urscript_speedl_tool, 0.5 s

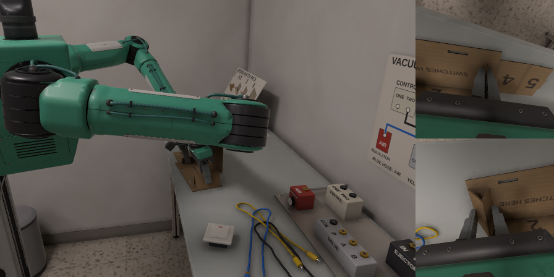R -2 509 944, 20 98 0, -33 7 94, 27. L -76 524 1112, 20 98 7, -31 0 95, 3. Base. Camera 541, 0 36 93, 100 -1 0

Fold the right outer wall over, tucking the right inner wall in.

speedl(in_tool([0.000, 0.000, 0.000, 0.01, 0.01, 0.00]), a=5) # right
rq_move(157) # right
speedl(in_tool([0.000, 0.000, 0.000, 0.00, 0.00, 0.00]), a=5) # left
rq_move(244) # left
set_base([0.000, 0.000, 0.000])
